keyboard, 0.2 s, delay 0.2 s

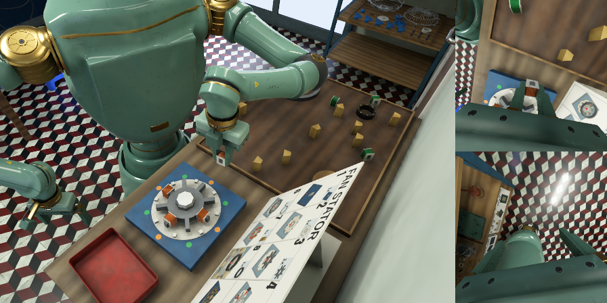R -468 827 445, 0 100 0, -100 0 2, 110. L -5 572 482, 0 100 1, 87 0 -49, 23. Base. Camera 1491, 1 75 66, 100 -1 0

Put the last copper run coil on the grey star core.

L> a7 f17 s4 e1 x10
